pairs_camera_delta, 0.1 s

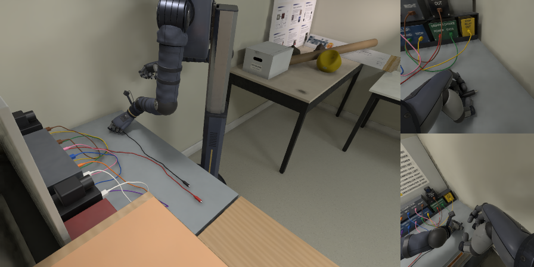R -293 -302 1337, -14 92 -37, -99 -12 7, 15, tips 17 25 106, 18 68 107, 6 44 74, -10 40 66, -21 39 59. L -465 -29 1330, -46 48 75, 62 -43 65, 10, tips 18 -29 106, 17 -65 108, 6 -43 74, -10 -40 66, -21 -39 59. Base. Camera 786, 6 -81 -59

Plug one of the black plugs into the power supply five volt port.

R: position x=+0 y=+0 z=+0 grip=-1 thumb thumb_x=+1 thumb_y=+0 thumb_z=+0 middle middle_x=+0 middle_y=+0 middle_z=-1 ring ring_x=+0 ring_y=+0 ring_z=+0 little little_x=-1 little_y=+0 little_z=-1 | L: position x=+0 y=+1 z=-1 rotation rx=+0.0 ry=+0.0 rz=-0.1 thumb thumb_x=-1 thumb_y=+0 thumb_z=+0 index index_x=+0 index_y=+0 index_z=-1 middle middle_x=+0 middle_y=+0 middle_z=-1 ring ring_x=+0 ring_y=+0 ring_z=+0 little little_x=-1 little_y=+0 little_z=-1 | base forward=+0 left=+0 turn_left=+0.0
